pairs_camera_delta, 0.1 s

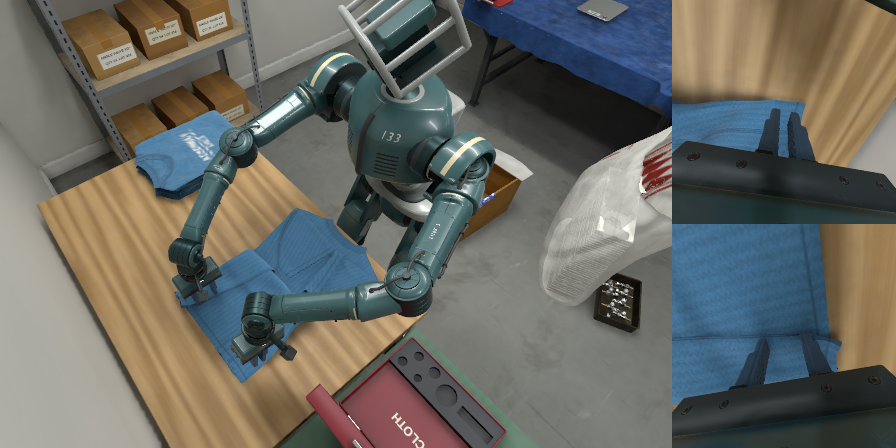R -358 196 1165, -1 62 79, -76 50 -40, 40. L -184 317 999, -14 69 71, -74 41 -54, 12. Base. Camera 1871, 0 -60 -80

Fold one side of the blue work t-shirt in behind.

R: position x=+0 y=+2 z=+4 rotation rx=-0.2 ry=+0.0 rz=+0.0 | L: position x=+0 y=-1 z=+0
